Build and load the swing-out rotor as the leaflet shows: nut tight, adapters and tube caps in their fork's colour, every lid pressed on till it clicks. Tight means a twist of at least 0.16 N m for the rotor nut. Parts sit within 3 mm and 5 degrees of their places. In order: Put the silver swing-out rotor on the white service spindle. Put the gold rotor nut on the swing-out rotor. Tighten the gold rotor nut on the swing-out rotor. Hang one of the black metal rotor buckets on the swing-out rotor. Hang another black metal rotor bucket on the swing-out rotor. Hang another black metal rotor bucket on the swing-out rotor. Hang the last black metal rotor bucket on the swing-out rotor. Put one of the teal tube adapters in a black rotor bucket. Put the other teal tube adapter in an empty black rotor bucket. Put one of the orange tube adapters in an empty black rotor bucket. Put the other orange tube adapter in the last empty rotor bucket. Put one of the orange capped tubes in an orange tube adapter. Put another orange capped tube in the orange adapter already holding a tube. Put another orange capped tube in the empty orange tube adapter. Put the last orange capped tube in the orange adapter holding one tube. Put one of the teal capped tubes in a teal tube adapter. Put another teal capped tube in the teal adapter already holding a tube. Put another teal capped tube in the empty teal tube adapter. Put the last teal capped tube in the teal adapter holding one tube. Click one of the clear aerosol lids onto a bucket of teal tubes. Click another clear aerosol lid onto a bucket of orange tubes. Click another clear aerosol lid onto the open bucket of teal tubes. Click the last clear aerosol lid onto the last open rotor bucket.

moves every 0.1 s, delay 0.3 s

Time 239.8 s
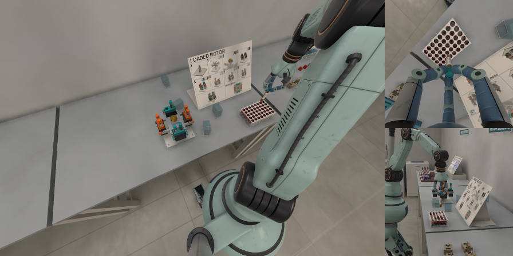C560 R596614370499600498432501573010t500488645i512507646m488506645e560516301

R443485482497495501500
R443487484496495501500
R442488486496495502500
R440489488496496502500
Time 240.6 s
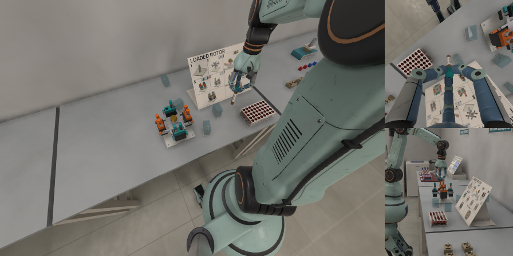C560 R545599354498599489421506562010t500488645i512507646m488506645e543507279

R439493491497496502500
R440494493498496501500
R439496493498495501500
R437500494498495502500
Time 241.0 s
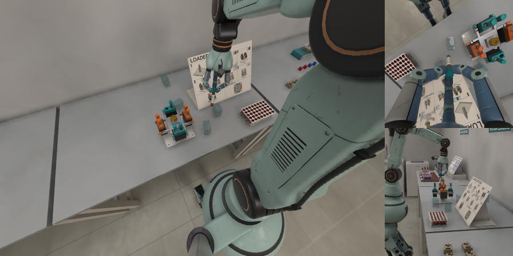C560 R518595350499599484418508556010t500488645i512507646m488506645e539507279

R438503497499495502500i486490491m515494492
R440510502503494501500
R445519508506493501500
R459528514508493501500
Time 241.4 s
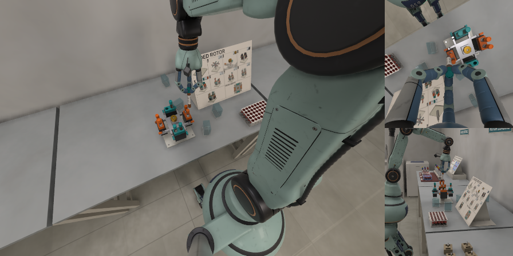C560 R492594347499598482414508550010t500488645i512507646m488506645e532510285

R474533518510493501500
R485528516509495501500
R490520511507497501500
R495510505
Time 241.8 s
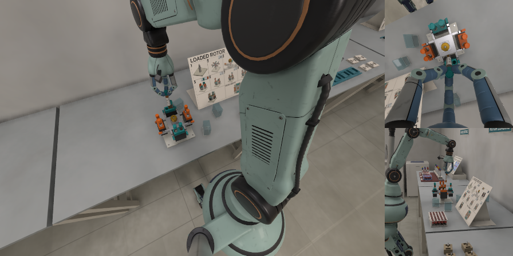C560 R472603352501600491409505542010t500488645i512507646m489507645e522515292

hold
hold
hold
hold
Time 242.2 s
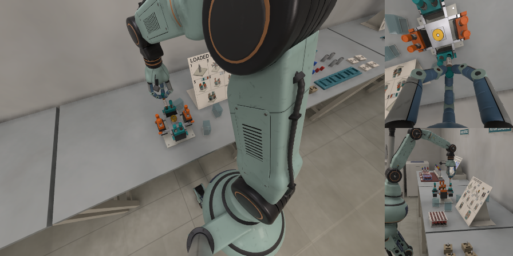C560 R468610356501600499408501538010t500488645i512507646m489507645e520516294

R500500501500499500500
hold
hold
hold
R499501500
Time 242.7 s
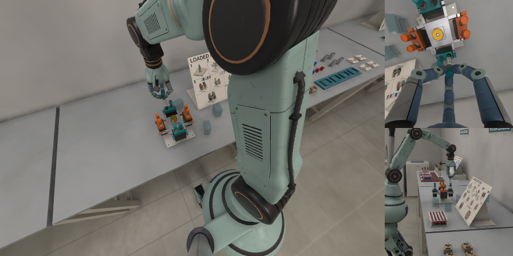C560 R468610356500600499407501537010t500488645i512507646m489507645e520516294

R499502500i485491491
R499504500
R500505500
R500505500
R500505500
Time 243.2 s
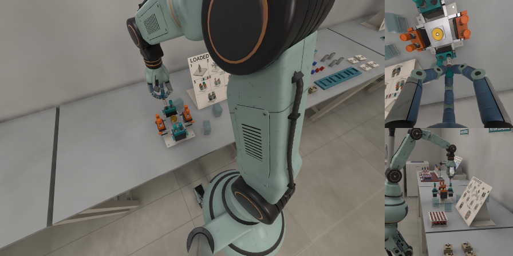C560 R468611356500600499407501537010t500488645i512507646m489507645e520517294

R500506500
R501506500
R501506500
R500505500
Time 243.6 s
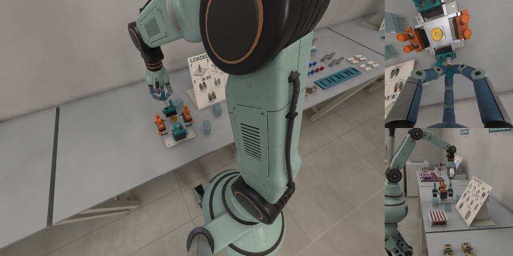C560 R468613356500600499407501537010t500488645i512507646m489507645e519517295

R500505500500500501500
R500505500
R500506500
R500506500
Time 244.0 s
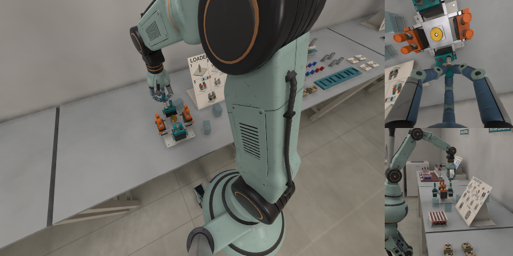C560 R468615356500600499407500537010t500488645i512507646m489507645e519517295

R501506500
R501506500
R500505500i484492490m514493492
R500505500
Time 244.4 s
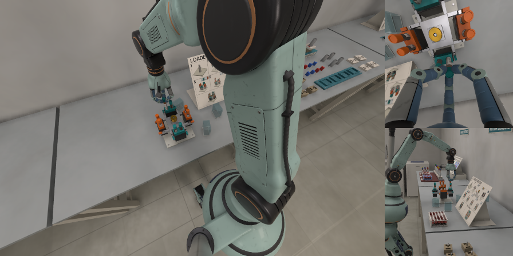C560 R468618356500600499407500537010t500488645i512507646m489507645e519518296

R500506500
R500506500
R500505500
R500505500
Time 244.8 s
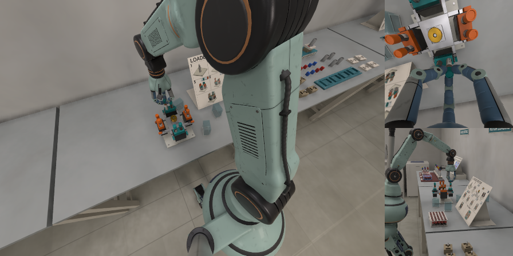C560 R468621356500600499407500537010t500488645i512507646m489506645e518519296

R501505500499500501500
R501506500
R500506500
R500506499
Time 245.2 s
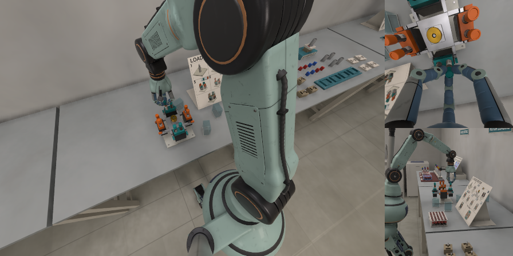C560 R468623356499600499407500537010t500488645i512507646m489506645e518519297

R500505499
hold
R500500500
hold
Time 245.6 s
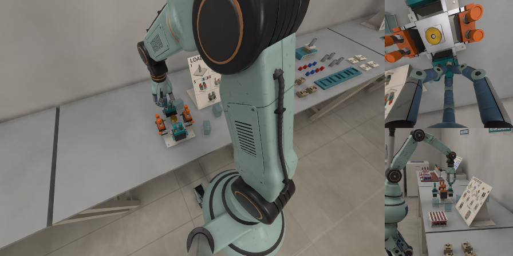C560 R468625356499600498407499537010t500488645i512507645m489506645e517520298

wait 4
R500499501t500507497i490494495m509496496
Rt500502499i498498499m502499499
R500498500t500498500i501501500m499501500
R500497499t500496500i503502500m497502500
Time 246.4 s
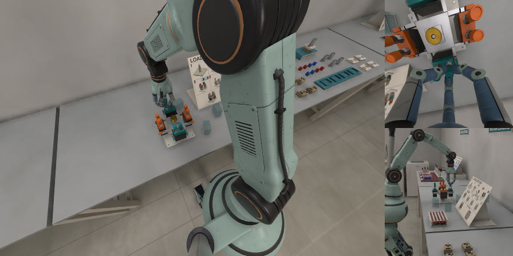C560 R468625356499600498407499537010t500488646i512507646m489506645e517520298

R500496500t500493500i505503500m494503500
R500494500t500481500i517510500m482510500
R500486501500498500500t500482501m484509501
R502479505500495500500
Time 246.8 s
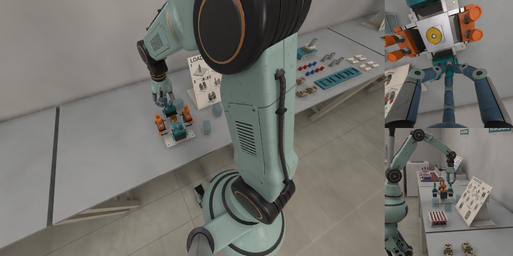C560 R468624356499600498407499537018t500483646i515509646m485508646e517519298

R507479519500484501500i505502500
R513486533500472501500t500498500
R518498544500466501500m499501500
R521512547500464501500
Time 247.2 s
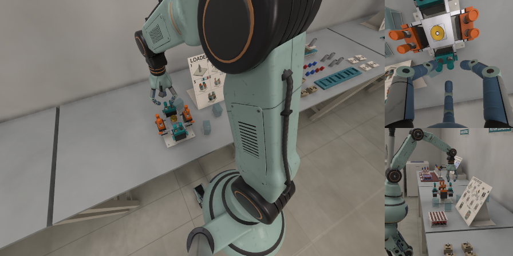C560 R470616360498600498404499526053t500466647i530518646m470517646e519518297

R519529538501463500500
R514541526502463500500
R509544515503468500500
R506541508503474499500
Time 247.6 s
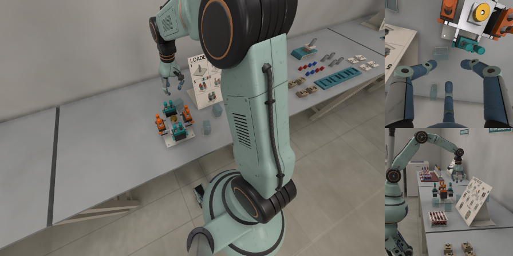C560 R478621377499600497404498473055t500465647i531517646m469518647e519526309

R504533504502481499500
R502522502502488500500
R501510500
R501503499500499500500
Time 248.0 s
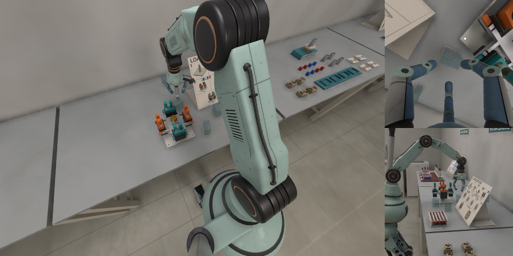C560 R482638382500600499422500437055t500465647i531517646m469518647e517532316

hold
hold
hold
R501506499501501500500
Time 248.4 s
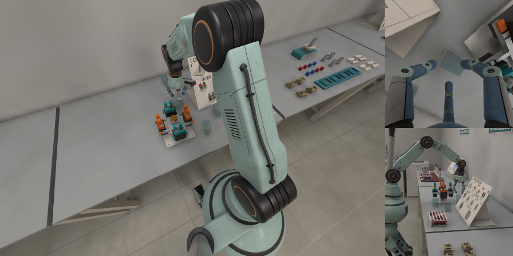C560 R482641383500600500426500433055t500465647i531517646m469518647e516533316

R503513499501502500500
R502517499
R500517500500501500500
R500513500
R500508500
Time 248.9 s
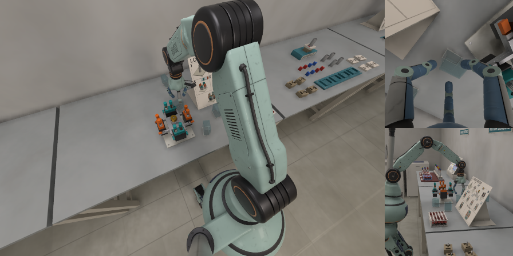C560 R483645382500600501424500434055t500465647i531517646m469518647e516534318

hold
hold
hold
Rt500512500i490495500m510494500
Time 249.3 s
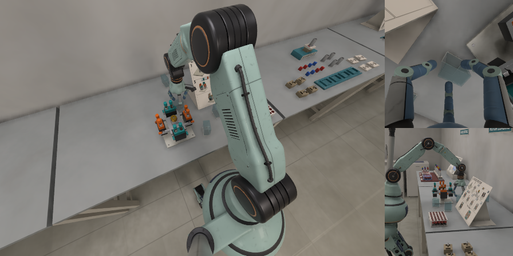C560 R483649382500600501424500435055t500465647i531517646m469518647e515536319

hold
Rt500512500i490495500m511494500
Rt500502499i497498499m504498499
Rt500510494i484491492m516491491
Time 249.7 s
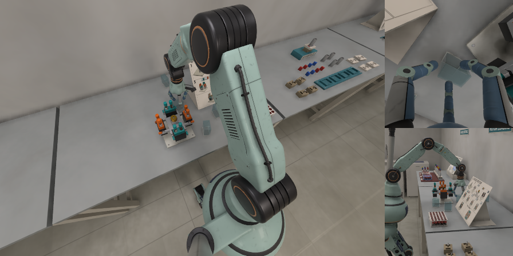C560 R483649382500600501424500435040t500473647i525514647m475514647e515536319

Rt500522488i471484482m530484481
Rt500528484i464481474m536481474
Ri464482475
R500494500t500525486
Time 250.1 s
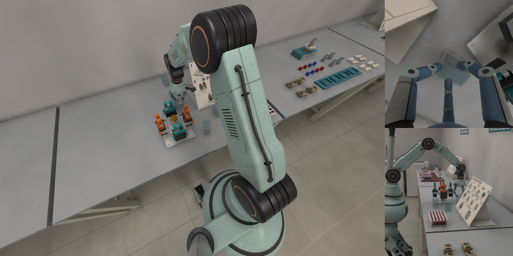C560 R483649382500600501424500435034t500477645i523512646m477512646e515536319

R500483500
R500471500
R500460500
R499451499500501500500
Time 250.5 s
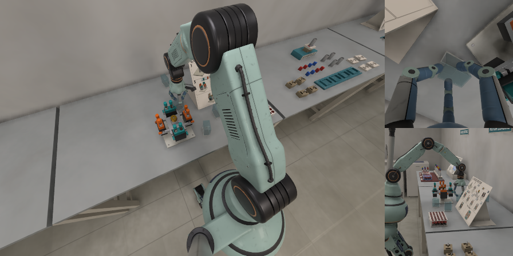C560 R483646382500600501424500435032t500478644i523512645m478512645e516534317

R498444499500502500500
R496443498500504500500
R493442497500508501500
R490451486500510501500
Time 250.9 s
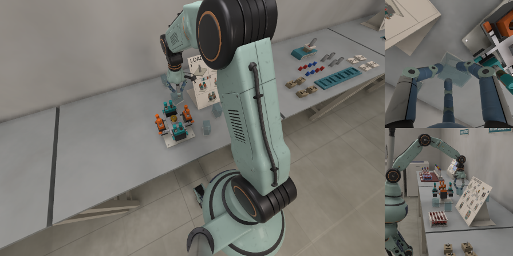C560 R482626382500600501423501436032t500478644i523512645m478512645e519527311

R487462469499512501500
R488477459498512502500
R491491459497510501500
R494502466497508501500
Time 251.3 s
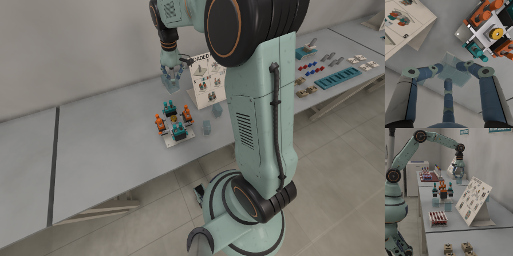C560 R478604375499600501414499448032t500478644i523512645m478512645e522520301

R496508477498506501500
R498507488499504500500
R500503495
R500500499
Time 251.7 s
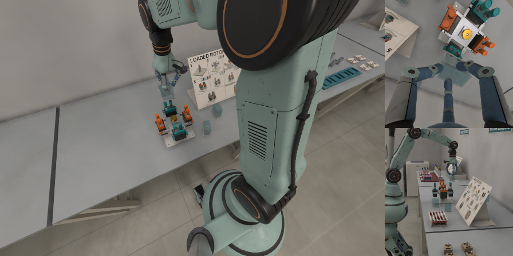C560 R475603360497600499409497460032t500478644i523512645m478512645e524515293

Ri464483475m536483475
hold
hold
hold
hold
